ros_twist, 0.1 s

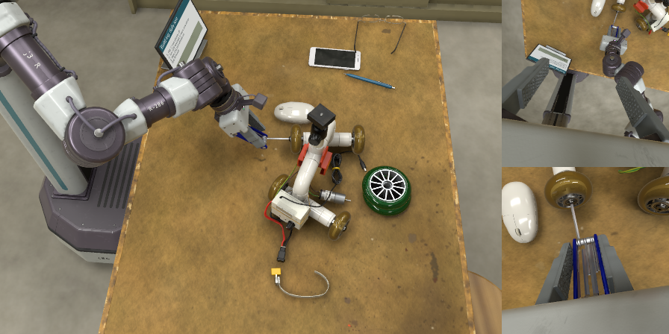R 570 -204 851, 53 -5 -85, 6 -99 10, 36. L 510 -71 1290, 0 0 -100, 0 -100 0, 104. Camera 629 -891 1896, -6 50 -86, 100 8 -2

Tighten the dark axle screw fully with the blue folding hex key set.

right_twist: {linear: {x: 0.000, y: -0.015, z: -0.007}, angular: {x: 0.99, y: 0.07, z: 0.00}}
right_gripper: {position: 0.000}
left_twist: {linear: {x: 0.000, y: -0.001, z: 0.000}, angular: {x: 0.00, y: 0.00, z: 0.00}}
left_gripper: {position: 0.104}
